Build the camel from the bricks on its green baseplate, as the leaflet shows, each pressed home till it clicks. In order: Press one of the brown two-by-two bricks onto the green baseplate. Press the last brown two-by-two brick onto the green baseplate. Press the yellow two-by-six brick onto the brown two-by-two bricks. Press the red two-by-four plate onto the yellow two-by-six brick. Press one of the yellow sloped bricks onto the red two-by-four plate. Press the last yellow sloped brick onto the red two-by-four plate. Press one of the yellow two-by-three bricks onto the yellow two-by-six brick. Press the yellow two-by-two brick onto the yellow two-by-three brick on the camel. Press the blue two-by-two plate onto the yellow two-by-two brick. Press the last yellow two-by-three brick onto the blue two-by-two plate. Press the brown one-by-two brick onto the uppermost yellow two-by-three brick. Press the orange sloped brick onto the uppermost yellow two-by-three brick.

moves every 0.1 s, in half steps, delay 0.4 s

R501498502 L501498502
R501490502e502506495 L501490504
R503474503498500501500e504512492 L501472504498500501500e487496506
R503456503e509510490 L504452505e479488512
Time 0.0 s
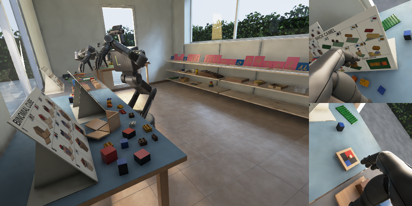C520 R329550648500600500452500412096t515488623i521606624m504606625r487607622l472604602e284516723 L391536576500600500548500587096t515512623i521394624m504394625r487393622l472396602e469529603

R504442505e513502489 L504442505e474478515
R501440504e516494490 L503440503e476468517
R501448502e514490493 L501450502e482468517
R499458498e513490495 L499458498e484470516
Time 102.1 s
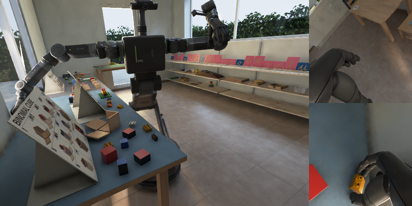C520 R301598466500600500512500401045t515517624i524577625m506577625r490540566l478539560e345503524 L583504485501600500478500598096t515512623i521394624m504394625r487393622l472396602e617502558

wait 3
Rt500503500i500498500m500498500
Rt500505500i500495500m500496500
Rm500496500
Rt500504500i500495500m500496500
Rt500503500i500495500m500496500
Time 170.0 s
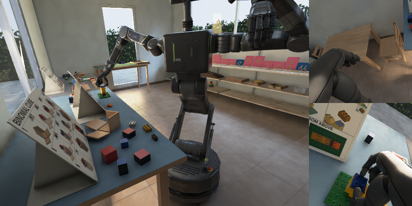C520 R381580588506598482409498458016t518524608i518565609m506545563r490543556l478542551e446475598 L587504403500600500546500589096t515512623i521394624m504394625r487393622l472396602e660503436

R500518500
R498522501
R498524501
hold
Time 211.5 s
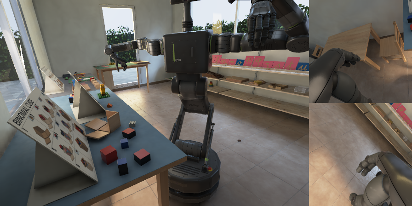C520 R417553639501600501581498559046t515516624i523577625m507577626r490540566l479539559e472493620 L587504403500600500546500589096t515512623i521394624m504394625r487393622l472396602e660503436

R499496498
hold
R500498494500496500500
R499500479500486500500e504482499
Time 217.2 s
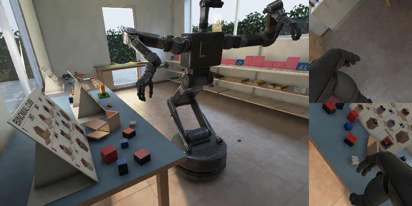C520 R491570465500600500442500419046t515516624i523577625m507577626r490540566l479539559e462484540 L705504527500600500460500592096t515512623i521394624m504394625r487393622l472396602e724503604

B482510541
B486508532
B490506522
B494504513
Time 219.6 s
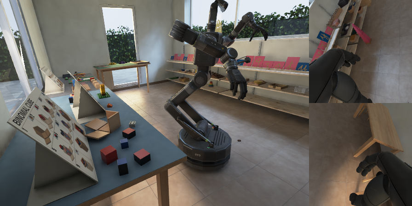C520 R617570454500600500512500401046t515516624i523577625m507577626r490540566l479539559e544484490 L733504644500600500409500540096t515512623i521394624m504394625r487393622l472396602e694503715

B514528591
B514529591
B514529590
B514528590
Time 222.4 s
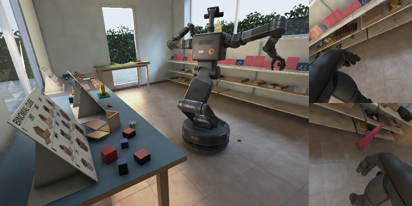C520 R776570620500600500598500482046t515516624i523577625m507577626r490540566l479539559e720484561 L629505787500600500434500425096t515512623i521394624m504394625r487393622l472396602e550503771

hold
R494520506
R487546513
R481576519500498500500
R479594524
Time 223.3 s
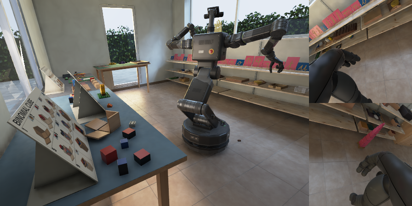C520 R773580621500600500598500482046t515516624i523577625m507577626r490540566l479539559e727489564 L629504787500600500434500425096t515512623i521394624m504394625r487393622l472396602e550503771

R464626536
R464624536498498501500
R465624533
R468626530500496500500e522602577
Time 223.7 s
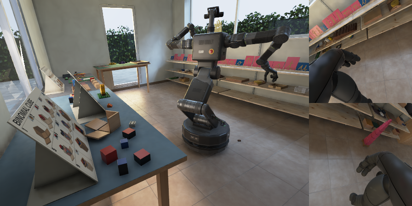C520 R767604628500600500599500484046t515516624i523577625m507577626r490540566l479539559e741504575 L629504787500600500434500425096t515512623i521394624m504394625r487393622l472396602e550503771

R468630530e510604579
R470624531e499602577
R470624531500498500500e485602573
R472622531e476600572
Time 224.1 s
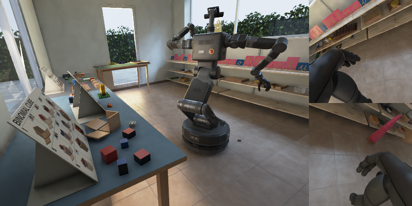C520 R761629634499600499599500485046t515516624i523577625m507577626r490540566l479539559e748524590 L629504787500600500434500425096t515512623i521394624m504394625r487393622l472396602e550503771

R470622531499496498500e463600572
R466624531e451602572
R467616528e440592567
R470604525500498500500e436582560
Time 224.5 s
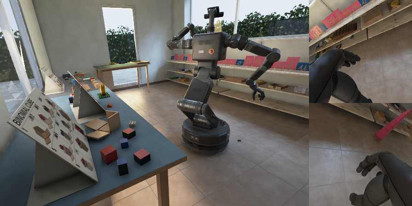C520 R755654640500600500599500488046t515516624i523577625m507577626r490540566l479539559e746544604 L629504787500600500434500425096t515512623i521394624m504394625r487393622l472396602e550503771

R477578520e445562548
R482556517
R491528510
hold
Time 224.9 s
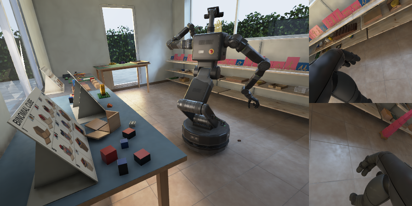C520 R749678646500600500599500489046t515516624i523577625m507577626r490540566l479539559e736562617 L629504787500600500434500425096t515512623i521394624m504394625r487393622l472396602e550503771

R500500500
hold
hold
hold
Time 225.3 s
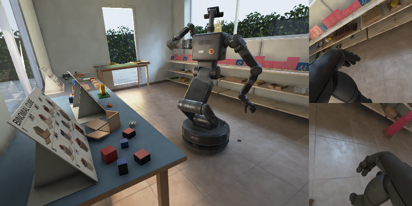C520 R745688649500600500599500490046t515516624i523577625m507577626r490540566l479539559e730568622 L629505787500600500434500425096t515512623i521394624m504394625r487393622l472396602e550503771

R502500499
R503500497
hold
R501500497
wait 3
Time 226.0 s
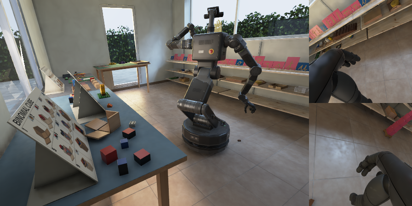C520 R746688649500600500599500490046t515516624i523577625m507577626r490540566l479539559e729568622 L629505787500600500434500425096t515512623i521394624m504394625r487393622l472396602e550503771

R500502500 L502502499
R500510500498500501500e493514486 L502508499e503512503
R499520498e487530473 L503520501e506526506
R499532496e486542467 L503532501e510542511
R501540497e490550470 L503540501e510550511
R501550497e489558474 L503548501498500501500e508556512
R499558498500500500500e485564480 L503556501e505558509
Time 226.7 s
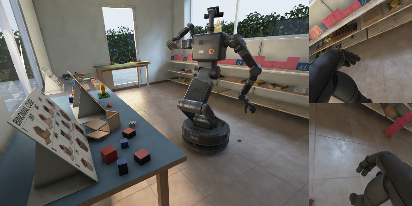C520 R746689649500600499599500490046t515516624i523577625m507577626r490540566l479539559e728571620 L629506787500600500434500425096t515512623i521394624m504394625r487393622l472396602e550505772

R497562499e480566486 L503562501e500558506
R497556499e487560487 L503556501e503556508
R499550496500500500500e493556486 L501550502e506554511
R499546498e499552485 L503546501e508552512
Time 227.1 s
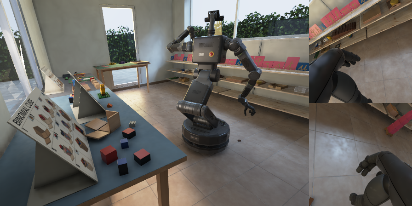C520 R746698648500600498599500490046t515516624i523577625m507577626r490540566l479539559e725582615 L629515788500600500434499425096t515512623i521394624m504394625r487393622l472396602e552515774

R499548498e497554486 L502548499e508554512
R500550500e496554489 L502548499e508554512
R499546498e498552488 L500544500499500503500e509552514
R498546501500500500500e498552488 L501546502e508552512
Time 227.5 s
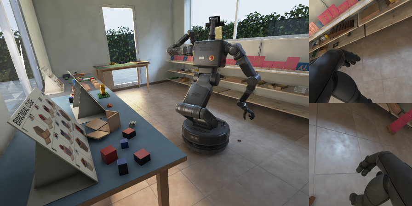C520 R745709647499600498599500490046t515516624i523577625m507577626r490540566l479539559e723593613 L629526788500600500434499425096t515512623i521394624m504394625r487393622l472396602e552526775

R499544498e500552487 L502546499e511554515
R499548498e498552488 L502548499e509556514
R499544498e500550487 L502544499e511556515
R500546500e498552488 L500544500e511556515
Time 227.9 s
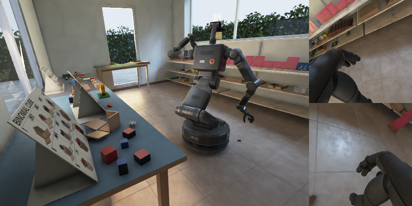C520 R745719647499600498599500490046t515516624i523577625m507577626r490540566l479539559e723604611 L630535788499600499434499425096t515512623i521394624m504394625r487393622l472396602e554537777

R500546500e498552488 L500544500e514558516
R500546500e495554487 L499544498e514558516
R500542500e497552486 L499542498e515556518
R500544500500500500500e495552487 L499544498e511554515
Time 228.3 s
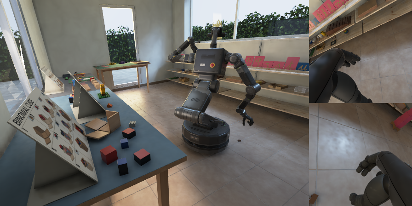C520 R745728647499600498599501490046t515516624i523577625m507577626r490540566l479539559e723614609 L630545788498600499434498425096t515512623i521394624m504394625r487393622l472396602e556547780

R500544500e495552487 L499544498e508550512
R501544502e492554488 L499542498e503548509
R503544501502500499500e489554487 L499540496e503546508
R503542501e485554486 L499538496e505546509
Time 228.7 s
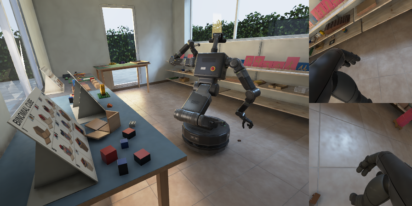C520 R745737647499600498599501490046t515516624i523577625m507577626r490540566l479539559e722624606 L630554788499600499434498425096t515512623i521394624m504394625r487393622l472396602e558558783

R503534503e485550482 L496532495501500497500e511546515
R504524505502500499500e483542481 L496522495e520544521
R504514505e476532485 L496512495e513528514
R506504504503500497500e472516493 L498500494502500499500
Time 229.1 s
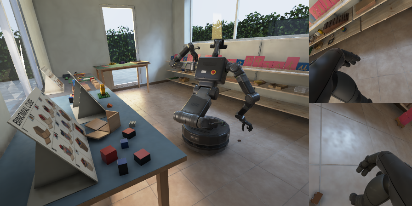C520 R745746647499600498599501490046t515516624i523577625m507577626r490540566l479539559e720635604 L630562788498600499434498425096t515512623i521394624m504394625r487393622l472396602e559567785

R501500504e478506499
R499500498
L500502500
hold
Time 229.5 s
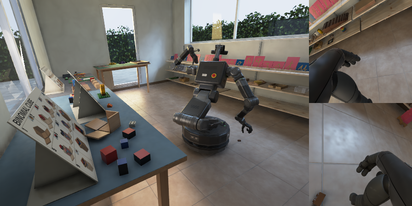C520 R746750648499600498599501490046t515516624i523577625m507577626r490540566l479539559e716641600 L629566788500600500434500425096t515512623i521394624m504394625r487393622l472396602e562573788

hold
Rt500499500i500502500m500500499
Rt500493501i498509501m499490495
Rt500484501i495518501m498477481
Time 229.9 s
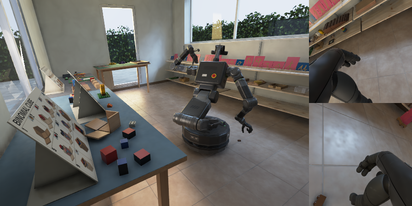C520 R746750649500600499599500490046t515516624i523577625m507577626r490540566l479539559e715641601 L629566787500600501434500425096t515512623i521394624m504394625r487393622l472396602e561573787

R500500500t501477500i495520500m499470463
Rt501479498i494518497m501478461
Rm501491471
hold
Rm500500494
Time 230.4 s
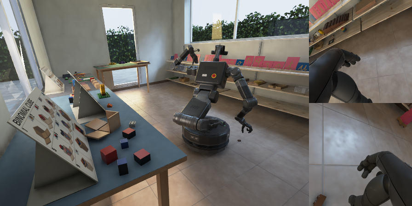C520 R746750649500600499599500490056t514504625i520592627m505559612r490540566l479539559e715641601 L629566787500600501434500425096t515512623i521394624m504394625r487393622l472396602e561573787

hold
R495504504496500501500t500505501i500494500
R487512511489498504500t500511501i500489500
R477528520479498505500t500513501i500488500
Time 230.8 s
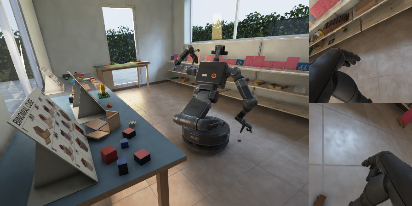C520 R746750649500600499599500490070t515488623i516602625m506544576r490540566l479539559e715641601 L629566787500600501434500425096t515512623i521394624m504394625r487393622l472396602e561573787

R469544527470498506500t500513500i500489500
R463560534467498507500t500513500i500487500
R459572535467496507500t500513500i500494500
R464576531473496507500t500506500i500495500
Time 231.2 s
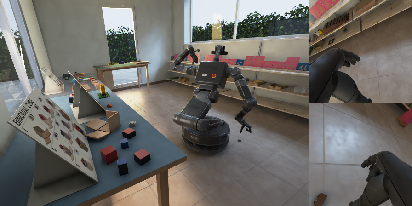C520 R745752650499600495600501491058t515496624i516593625m506544574r490540566l479539559e714644604 L629566787500600501434500425096t515512623i521394624m504394625r487393622l472396602e561573787

R470574525479498505500t500504500i500497500
R484566516486500503500t500498500i499500500
R492556509t500507500i500493500m500500499r500500499l500500499
R501542502498500501500t500501500i500499500m501500500r500501500l500500501
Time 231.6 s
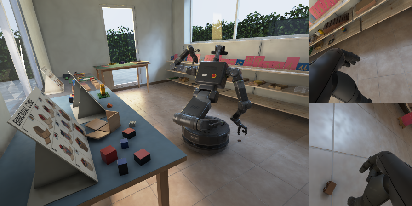C520 R737764655494596473600504492036t515512624i515581625m506544574r490540566l479539559e709656623 L629566788500600501434500425096t515512623i521394624m504394625r487393622l472396602e561573787

R504528499t500505500i500495500l501500500
R504516499t500499500i500502500m500500501l500500501
hold
hold
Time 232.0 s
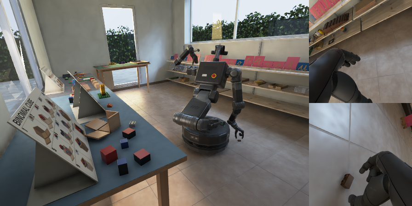C520 R734777658492594466600505492030t515515624i515577625m506544574r490540566l479539559e706660640 L629566788500600501434500425096t515512623i521394624m504394625r487393622l472396602e561573787

hold
hold
hold
R500506500
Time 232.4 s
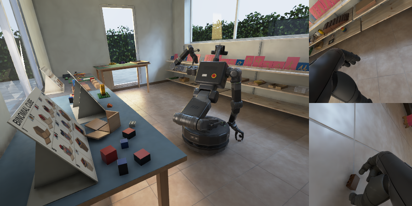C520 R735780658492594466600505492031t515515624i515578625m506544575r490541566l478539560e707661644 L629566788500600501434500425096t515512623i521394624m504394625r487393622l472396602e561573787

R503512501500498500500
R501514504
R501510502
hold
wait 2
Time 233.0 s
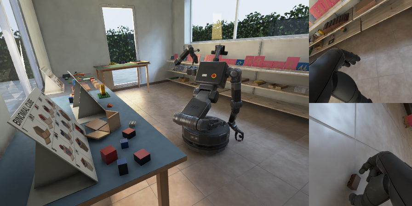C520 R735781658493594465600505493031t515515624i515578625m506544575r490541566l478539560e707661648 L629566788500600501434500425096t515512623i521394624m504394625r487393622l472396602e561573787

hold
Ri500501500
R498500501
hold
Ri500501500
R500500500
hold
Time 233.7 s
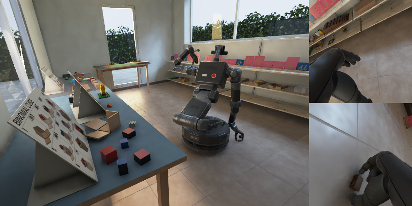C520 R735782658493594465600505493031t515515624i515578625m506544575r490541566l478539560e706661650 L629566788500600501434500425096t515512623i521394624m504394625r487393622l472396602e561573787

hold
Rt500505500i500495500
hold
Rt499505500
Rt499504500i500495500
Rt500504500
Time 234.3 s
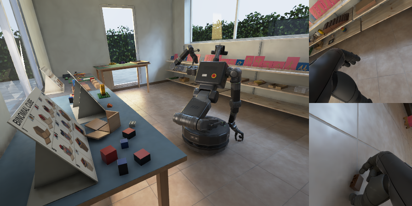C520 R735782658493594465600505493030t515516624i515578625m506544575r490541566l478539560e706661651 L629566788500600501434500425096t515512623i521394624m504394625r487393622l472396602e561573787

Rt500504500i500495500
Rt500504500i500495500
Rt500504500i501494500
Rt500504500i501494500
Rt500505500i501493500
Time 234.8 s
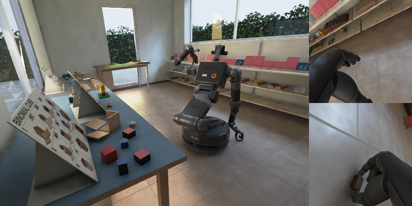C520 R735782658493594465600505493021t515522624i514574625m506544574r490541566l478539560e706661651 L629566788500600501434500425096t515512623i521394624m504394625r487393622l472396602e561573787

Rt500502500i500493500
Rt500504499i501493499m500500499l501500499
Rt501510497i502487496m500500497r500500497l501500497
Rt501514496i503483495
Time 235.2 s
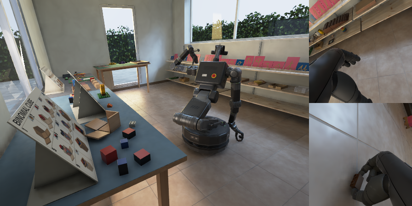C520 R735782658493594465600505493016t515526625i515572626m506544574r490541566l478539560e706661651 L629566788500600501434500425096t515512623i521394624m504394625r487393622l472396602e561573787

R498498501t501514496i502485496m500500497r500500497l501500497
R500492500t501515496i502485496m500500497r500500497l501500497
R502480499t501513497i502487497m500500497
R503466497t501508498i501491498m500500497r500500497l500500498
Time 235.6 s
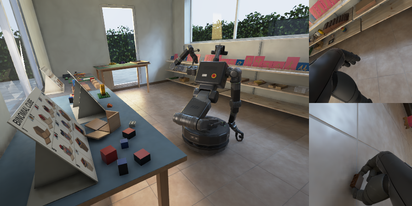C520 R735782658493594465600505493014t515527624i515569626m506544572r490541564l479539558e706661651 L629566788500600500434500425096t515512623i521394624m504394625r487393622l472396602e561573787

R504448494t501507499i501493499m500500497r500500497l500500498
R512430492t501508498i501491498m500500497l500501498e518480403
R520412489t501510498i501490498m500500497r500501498e526472398
R526404489t501512497i501488497m500500497r500501498l500501499
